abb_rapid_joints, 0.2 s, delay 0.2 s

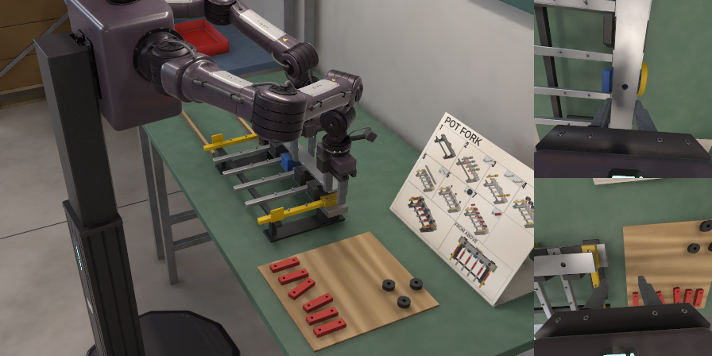R joints 92 77 -105 111 -77 -4 -53, 397 -373 150, 0 1 -100, -8 -100 0, 53. L joints 89 -17 -111 60 -71 9 74, 454 -140 121, 0 0 -100, 100 -9 0, 40. Torso joints 860. Base. Camera -396 -1476 1084, 40 73 -55, 87 -50 -3
T_ROB_R: MoveAbsJ [91.7,77.2,-105.4,110.7,-76.9,-4.4,-52.6], vmax, fine, tool0;
T_ROB_R: g_MoveTo 53.3;
T_ROB_L: MoveAbsJ [89.2,-16.9,-111.2,60.4,-71.0,9.3,73.8], vmax, fine, tool0;
T_ROB_L: g_MoveTo 39.7;
Set_torso [860.0];
Set_base [0.0,0.0,0.0];

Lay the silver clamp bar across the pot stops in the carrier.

T_ROB_R: MoveAbsJ [91.7,77.3,-105.5,110.7,-76.9,-4.4,-52.7], vmax, fine, tool0;
T_ROB_L: MoveAbsJ [89.1,-17.4,-111.4,59.9,-71.1,9.2,73.8], vmax, fine, tool0;
T_ROB_L: g_MoveTo 1.2;
Set_base [0.0,-0.1,0.0];
